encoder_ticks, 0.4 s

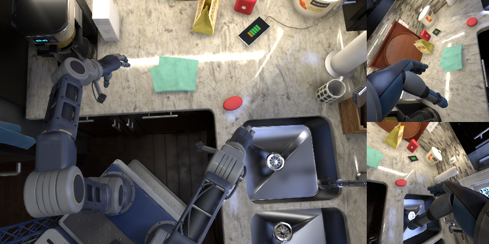R joints -9 -9 1 117 -7 36 11, 599 -65 1212, 0 0 -100, 100 5 0, 81, tips 13 -10 103, 18 88 104, 3 89 105, -11 90 102. L joints 41 -2 -8 120 41 43 -74, 522 367 1158, 0 0 -100, -100 0 0, 81, tips 13 10 103, 18 -89 104, 3 -89 105, -11 -90 102. Torso joints 562. Camera 414 -28 2110, 14 13 -98, 67 -75 0
1946,1950,2059,3375,1968,2453,2177,81,13,-10,103,18,88,104,3,89,105,-11,90,102,2514,2028,1962,3408,2509,2543,1205,81,13,10,103,18,-89,104,3,-89,105,-11,-90,102,562

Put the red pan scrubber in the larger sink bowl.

1898,2038,1981,3375,2206,2370,1811,81,13,-7,104,18,87,105,3,87,105,-11,87,102,2514,2028,1962,3408,2509,2543,1206,81,13,10,103,18,-89,104,3,-89,105,-11,-90,102,562
